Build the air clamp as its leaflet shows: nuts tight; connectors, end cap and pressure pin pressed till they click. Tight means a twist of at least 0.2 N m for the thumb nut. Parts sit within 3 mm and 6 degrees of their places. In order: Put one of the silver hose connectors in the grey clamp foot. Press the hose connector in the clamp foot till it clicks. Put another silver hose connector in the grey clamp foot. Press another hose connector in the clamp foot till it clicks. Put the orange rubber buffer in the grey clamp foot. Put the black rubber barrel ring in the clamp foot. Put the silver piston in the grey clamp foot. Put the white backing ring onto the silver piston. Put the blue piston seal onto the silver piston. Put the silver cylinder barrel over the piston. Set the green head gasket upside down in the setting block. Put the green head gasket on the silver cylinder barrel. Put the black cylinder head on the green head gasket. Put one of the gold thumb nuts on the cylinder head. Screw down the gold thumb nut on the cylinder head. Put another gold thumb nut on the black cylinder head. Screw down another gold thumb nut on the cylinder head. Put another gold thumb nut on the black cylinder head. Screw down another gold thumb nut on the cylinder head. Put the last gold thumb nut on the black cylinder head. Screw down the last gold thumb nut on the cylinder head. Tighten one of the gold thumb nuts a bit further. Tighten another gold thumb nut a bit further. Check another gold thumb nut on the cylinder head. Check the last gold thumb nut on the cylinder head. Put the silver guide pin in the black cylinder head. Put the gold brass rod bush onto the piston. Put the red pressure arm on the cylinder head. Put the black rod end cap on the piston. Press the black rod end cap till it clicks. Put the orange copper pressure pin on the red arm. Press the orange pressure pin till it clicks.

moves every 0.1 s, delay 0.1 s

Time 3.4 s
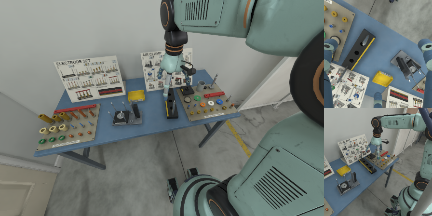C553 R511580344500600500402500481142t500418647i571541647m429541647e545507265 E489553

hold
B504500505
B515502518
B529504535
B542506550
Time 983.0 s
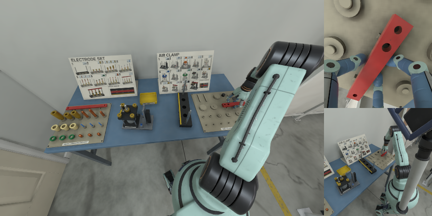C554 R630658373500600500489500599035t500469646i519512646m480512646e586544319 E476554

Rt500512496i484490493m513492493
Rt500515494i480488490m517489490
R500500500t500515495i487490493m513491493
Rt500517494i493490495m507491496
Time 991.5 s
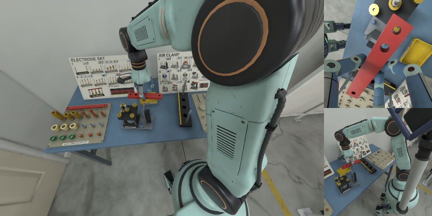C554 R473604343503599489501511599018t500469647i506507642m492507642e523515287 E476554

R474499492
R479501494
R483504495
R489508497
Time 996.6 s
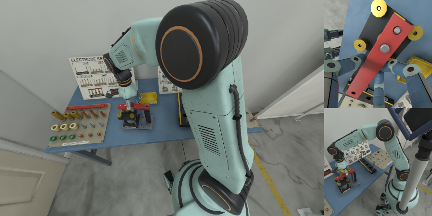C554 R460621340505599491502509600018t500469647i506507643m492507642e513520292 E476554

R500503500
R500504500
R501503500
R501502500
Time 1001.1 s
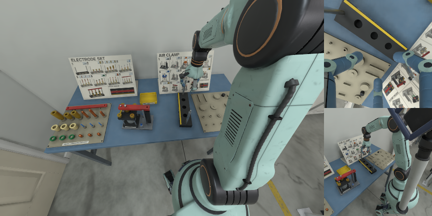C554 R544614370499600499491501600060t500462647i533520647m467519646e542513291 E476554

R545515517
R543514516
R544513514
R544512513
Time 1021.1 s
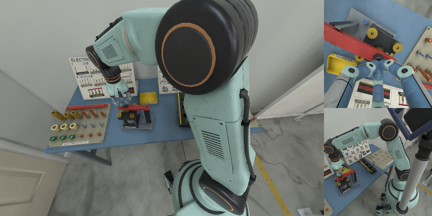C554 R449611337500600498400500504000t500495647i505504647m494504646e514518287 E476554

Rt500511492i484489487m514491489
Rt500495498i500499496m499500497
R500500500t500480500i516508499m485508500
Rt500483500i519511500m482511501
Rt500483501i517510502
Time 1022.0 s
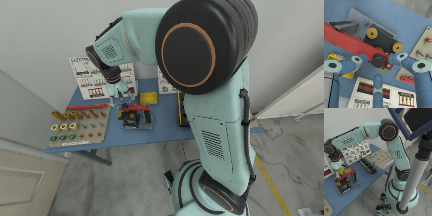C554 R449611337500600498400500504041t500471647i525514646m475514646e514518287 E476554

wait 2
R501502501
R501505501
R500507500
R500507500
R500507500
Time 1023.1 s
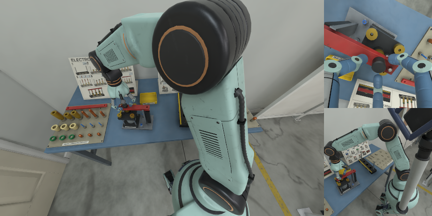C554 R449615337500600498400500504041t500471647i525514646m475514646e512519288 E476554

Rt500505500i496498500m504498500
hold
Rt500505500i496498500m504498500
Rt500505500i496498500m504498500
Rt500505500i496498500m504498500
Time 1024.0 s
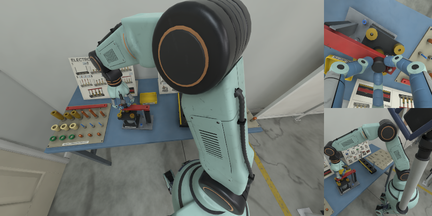C554 R449615337500600498400500504022t500482647i518510647m483510647e513519288 E476554

Rt500504497i493496496m506497496
Rt500508496i489494494m510494494
Rt500509496i489493494m511494494
Rm510494495
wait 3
R500499500
R500498500
hold
R501497500
hold
R500498500
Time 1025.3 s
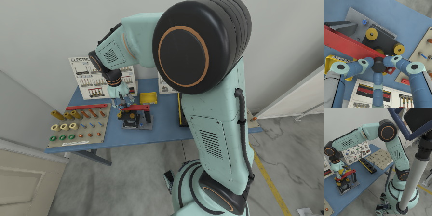C554 R450615337500600498400500504021t500483646i517509646m484509646e513519288 E476554

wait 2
R500500500
R500502500
R500503500
R500502500
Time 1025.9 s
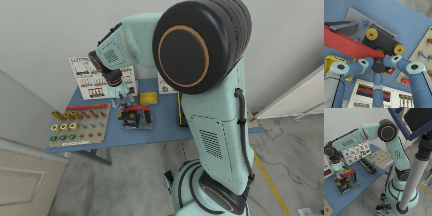C554 R449615337500600498400500504020t500483646i517509646m484509646e513519288 E476554

R500502500
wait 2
Rt500504498i495497498m505498498
Rt500499500i499500500m501500500
Rt500498500i502501500m498501500
Rt500496500i503502500m496502500
Rt500492500i506504500m493504500
Rt500492500i506504500
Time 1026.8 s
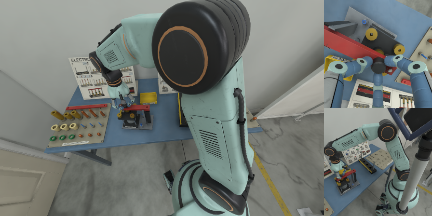C554 R449616337500600498400500504027t500479646i519511646m481511646e512519288 E476554

Rt500495500i504502500
Ri501501500
R500499500
hold
R501499500
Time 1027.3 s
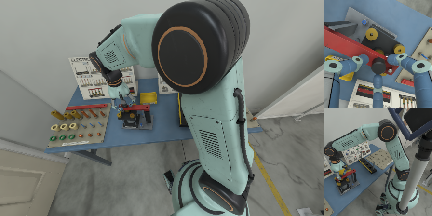C554 R449616337500600498400500504039t500473646i524514646m476514646e512519288 E476554

hold
R500499500
hold
hold
R500494500
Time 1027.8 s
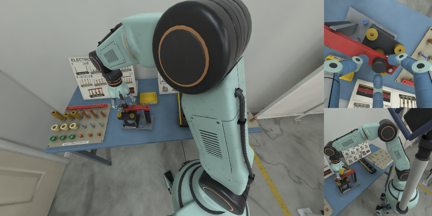C554 R449615337500600498400500504039t500473646i524514646m476514646e513519288 E476554

R500486500
R501478500
R504475501
R515479505500503500500
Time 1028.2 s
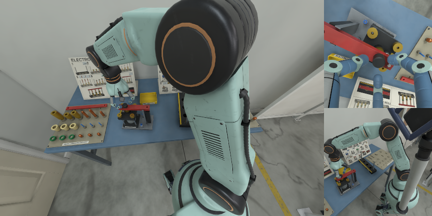C554 R450610337500600498400500504039t500473646i524514646m476514646e514518287 E476554

R528486509500506500500
R539494513500507500500
R546499516500509499500
R548501517500509499500
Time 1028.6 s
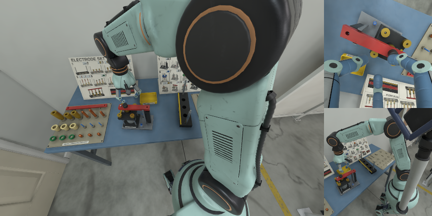C554 R461603341499600499401499511039t500473646i524514646m476514646e521514284 E476554

R549501518500509499500
R550501518500510499500
R551502517501509499500
R550502516501509499500
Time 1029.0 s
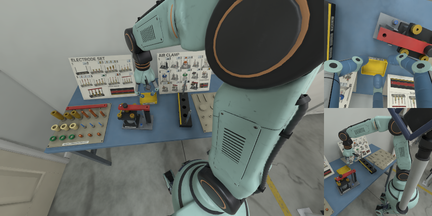C554 R482604349499600498403500525039t500473646i524514646m476514646e530511282 E476554

R548501515500509499500
R548500514500510499500
R548499513501510499500
R549502510501510499500
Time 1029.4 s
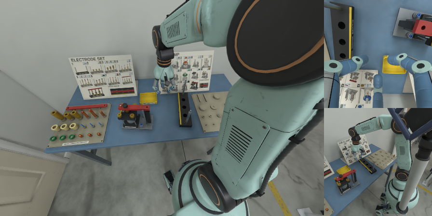C554 R504604355499600499408500539039t500473646i524514646m476514646e535510281 E476554

R549505507500511499500
R549506505500512499500
R548506504500512499500
R548505502500512499500
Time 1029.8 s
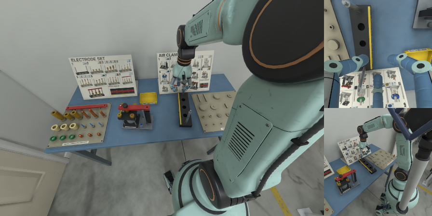C554 R528606359499600499417499555039t500473646i524514646m476514646e540509280 E476554

R550506501500512499500
R550506501500512499500
R549506502500512499500
R549507503500512499500
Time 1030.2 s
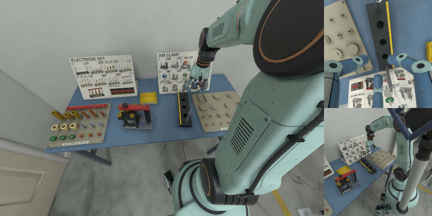C554 R547608360499600499427500568039t500473646i524514646m476514646e543509281 E476554

R550508505500511499500
R550509506500511499500
R550509505500512499500
R550510502500512498500
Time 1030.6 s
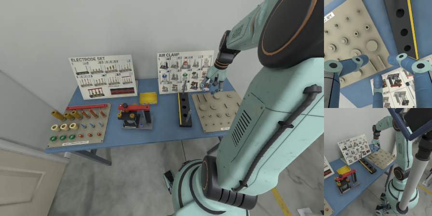C554 R569612362499600499440500580039t500473646i524514646m476514646e548511287 E476554

R549511498500511498500
R545512492500509499500
R542514487500508499500
R544516484500508499500
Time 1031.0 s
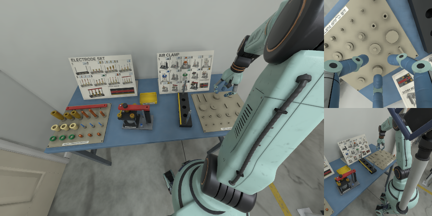C554 R592617360499600499455500589039t500473646i524514646m476514646e557514293 E476554

R546516484500508499500
R546517484500508499500
R547518484500509499500
R547517484500508499500
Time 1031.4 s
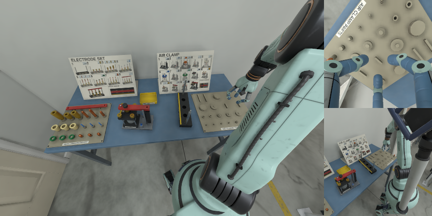C554 R610623354499600499465500594039t500473646i524514646m476514646e564517295 E476554

R546516485500508499500
R545516485500508499500
R543516485500508499500
R540517485500508500500
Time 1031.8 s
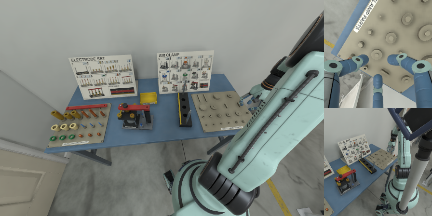C554 R633632346499600499478500598039t500473646i524514646m476514646e579523298 E476554

R537519487500507500500
R530522489500506499500
R521522492500505499500
R514519495500503499500
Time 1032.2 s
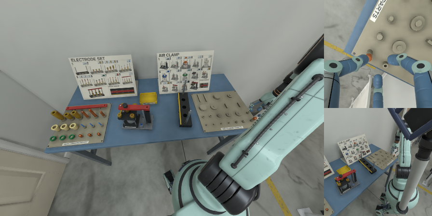C554 R647641341499600500488500599039t500473646i524514646m476514646e590530300 E476554

R509514497500502499500
R505508499
hold
hold
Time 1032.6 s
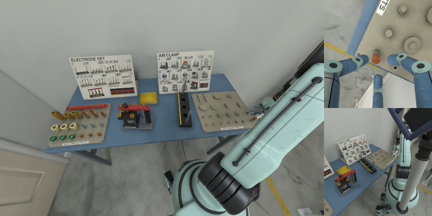C554 R651646340500600500491500600039t500473646i524514646m476514646e593532301 E476554

hold
hold
R500503499t500503500i498498500m503498500
R501506498t500504499i495497498m504498499
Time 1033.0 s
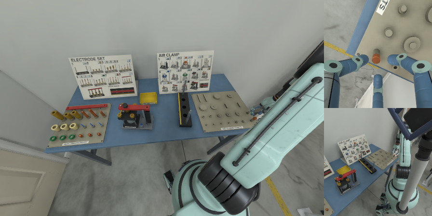C554 R651646340500600500491500600039t500473646i523514646m476514646e593532301 E476554

R501508498t500502500i498499500m503499500
R501509498t500504499i494496498m506497498
R501510499t500499501i501501501m499501501
R501510499t500505499i494496498m506496498
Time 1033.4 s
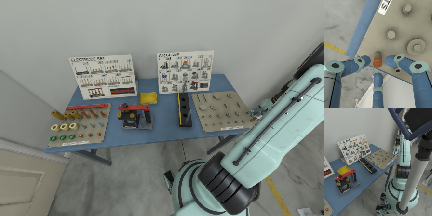C554 R651650339500600499491501600028t500477646i519511645m481511645e594534302 E476554

R501509499t500499501i502501502m498501502
R501508499i502501501m498501501
R500506500
R500504500i502501500
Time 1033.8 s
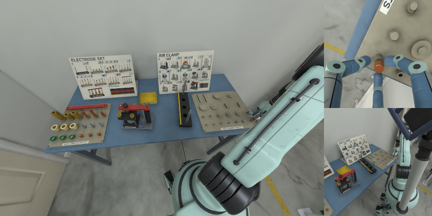C554 R652653339500600499491500600030t500477647i520511646m480512646e595535302 E476554

R500502500t500499500
hold
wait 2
R500499500
R500498500
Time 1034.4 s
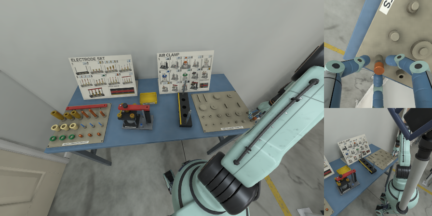C554 R652654339500600500491500600032t500476647i521512646m479512646e596536303 E476554

R500498500
hold
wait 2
Rt500505500i496498500m504498500
hold
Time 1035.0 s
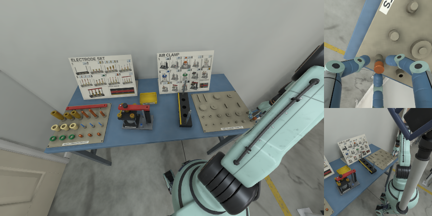C554 R652653339500600500491500600032t500476647i521512646m479512646e596535303 E476554

Rt500505500i496498500m504497500
Rt500505500i496498500m504497500
Rt500505500i496498500m504497500
Rt500505500i496498500m504498500
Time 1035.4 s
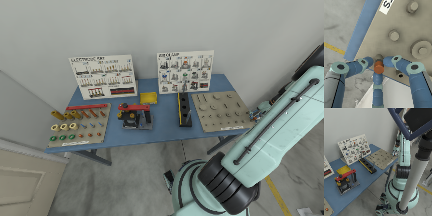C554 R652653339500600500491500600018t500484647i515509647m485509647e596535303 E476554

Rt500505500i496497500m505498500
Rt500503500i500499500m501500500
Rt500504498i494497497m506497497
Rt500507495i489494493m511493493
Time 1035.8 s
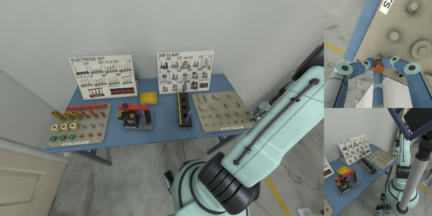C554 R652653339500600500491500600015t500487647i514508647m486508647e596535303 E476554

Rt500510494i485492491m514491491
hold
Ri487493493m513493493
hold
hold
